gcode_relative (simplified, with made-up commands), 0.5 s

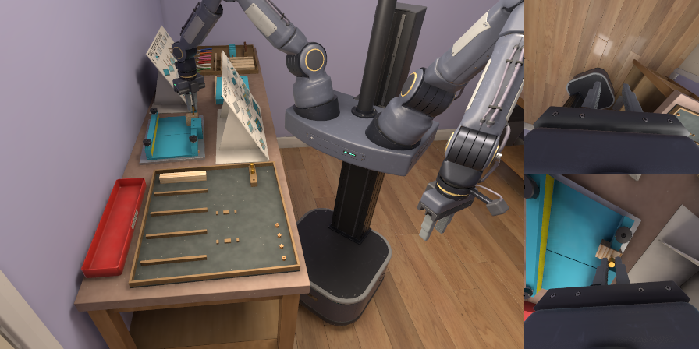R 268 -582 100, 0 0 -100, -98 20 0, 13. L 378 370 141, 0 0 -100, 91 -42 0, 39. Base. Camera 1025 400 713, -61 -50 -62, -64 77 0

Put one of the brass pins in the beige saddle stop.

T1 G91 G1 X-0.7 Y0.0 Z-10.4 A0.0 B0.0 C0.0 S7.6
